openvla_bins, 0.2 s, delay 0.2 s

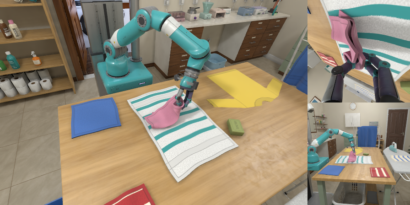R 113 12 677, -29 92 26, 78 6 63, 0, tips 0 -5 122, 10 11 122, -10 5 123. Camera 542, 5 -74 -67

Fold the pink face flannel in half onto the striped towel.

138 134 140 124 123 133 0 128 128 128 128 128 128 128 128 128
